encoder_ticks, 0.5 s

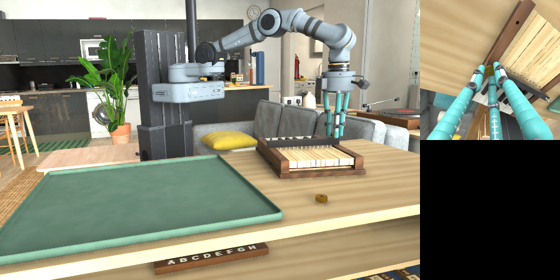R joints -8 -1 64 52 -21 75 136, 705 106 93, -1 0 -100, 53 -85 0, 26. Torso joints 790. Base. Camera 1149 -894 303, -71 68 -21, 70 72 -4
1952,2036,2779,2643,1809,2904,3600,26,790,0,0,2048

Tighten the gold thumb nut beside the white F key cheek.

1920,2080,2776,2645,1809,2904,3855,20,790,0,0,2048
